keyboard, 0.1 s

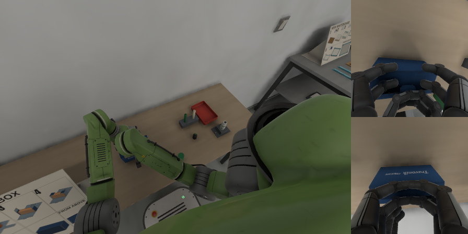R -207 664 253, -21 95 25, -89 -8 -44, 0, tips 18 -6 130, 18 4 130, -18 5 130, -18 -5 130. L -232 665 304, 22 96 14, 80 -27 54, 43, tips 18 30 131, 18 -29 130, -18 -30 130, -18 30 130. Base. Camera 748, 0 83 56, 100 0 0

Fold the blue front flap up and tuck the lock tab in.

R> d1 f1 s2
